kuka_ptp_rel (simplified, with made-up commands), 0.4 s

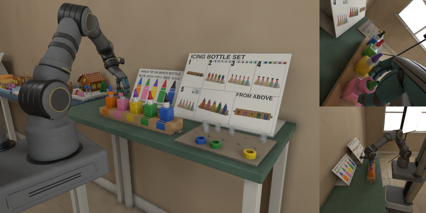R joints -24 31 23 85 -34 97 145, 411 190 118, 0 0 -100, -6 -100 0, 42, tips 13 12 104, 20 67 106, 5 67 105. Torso joints 509. Base. Camera -98 -661 329, 62 74 -28, 76 -65 -4

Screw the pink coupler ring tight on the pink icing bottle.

PTP_REL {A1 5.96, A2 -17.57, A3 3.68, A4 22.78, A5 -9.65, A6 -29.71, A7 -31.98}
GRIP(41.9)
